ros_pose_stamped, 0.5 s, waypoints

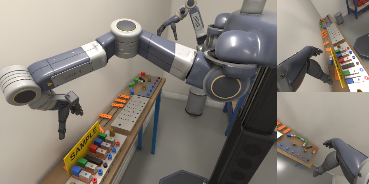R 375 -433 324, 0 0 -100, 100 0 0, 96, tips 15 -12 123, 21 106 124, 4 106 125, -13 107 122, -28 104 102. L 515 346 193, -1 0 -100, -19 98 0, 96, tips 15 12 123, 21 -106 124, 4 -106 125, -13 -107 122, -28 -104 102. Base. Camera 156 661 581, 30 -80 -52, -93 -36 2
right_pose: {position: {x: 0.3750, y: -0.4333, z: 0.3241}, orientation: {x: -0.707, y: -0.707, z: 0.000, w: 0.001}}
right_gripper: {position: 0.0960}
right_thumb: {thumb_x: 0.0150, thumb_y: -0.0120, thumb_z: 0.1231}
right_index: {index_x: 0.0211, index_y: 0.1056, index_z: 0.1242}
right_middle: {middle_x: 0.0039, middle_y: 0.1062, middle_z: 0.1253}
right_ring: {ring_x: -0.0125, ring_y: 0.1067, ring_z: 0.1216}
right_little: {little_x: -0.0282, little_y: 0.1044, little_z: 0.1022}
left_pose: {position: {x: 0.5151, y: 0.3463, z: 0.1927}, orientation: {x: 0.097, y: -0.995, z: -0.001, w: 0.003}}
left_gripper: {position: 0.0960}
left_thumb: {thumb_x: 0.0151, thumb_y: 0.0120, thumb_z: 0.1231}
left_index: {index_x: 0.0211, index_y: -0.1057, index_z: 0.1242}
left_middle: {middle_x: 0.0040, middle_y: -0.1062, middle_z: 0.1253}
left_ring: {ring_x: -0.0125, ring_y: -0.1069, ring_z: 0.1215}
left_little: {little_x: -0.0281, little_y: -0.1044, little_z: 0.1022}
base: {forward: 0.0000, left: 0.0000, turn_left: 0.000}

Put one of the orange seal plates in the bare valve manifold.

right_pose: {position: {x: 0.3747, y: -0.4332, z: 0.3241}, orientation: {x: -0.707, y: -0.707, z: 0.000, w: 0.001}}
left_pose: {position: {x: 0.5349, y: 0.3403, z: 0.1776}, orientation: {x: 0.073, y: -0.997, z: -0.001, w: -0.001}}
base: {forward: 0.0001, left: -0.0001, turn_left: 0.000}
